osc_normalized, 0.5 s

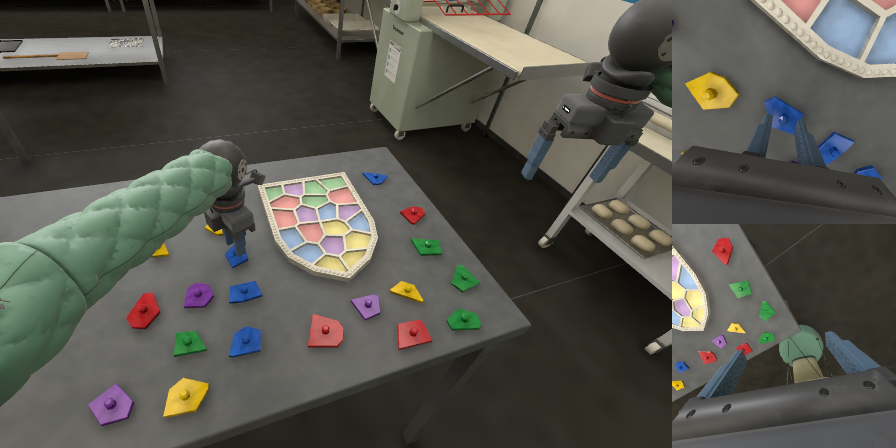R 638 69 307, 0 0 -100, 0 -100 0, 110. L 696 645 39, 0 0 -100, -75 -66 0, 32. Base. Camera 177 482 615, 72 -7 -69, -3 -100 8

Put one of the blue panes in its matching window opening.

[0.000, 0.000, 0.000, 0.000, 0.000, 0.000, -1.00, 0.011, -0.010, -0.067, -0.002, 0.002, 0.013, 0.43, 0.000, 0.000, 0.000]
